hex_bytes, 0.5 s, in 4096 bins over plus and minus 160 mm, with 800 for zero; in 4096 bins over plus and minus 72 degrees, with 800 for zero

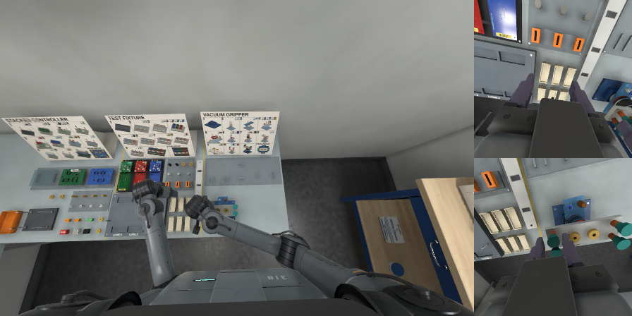R -146 806 12, 0 100 0, 100 0 3, 37. L -353 826 76, 0 100 0, 100 0 3, 72. Base. Camera 981, 0 95 31, 100 0 0

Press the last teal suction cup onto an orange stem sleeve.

822A895077F98048002F580080080080080080000F800800800
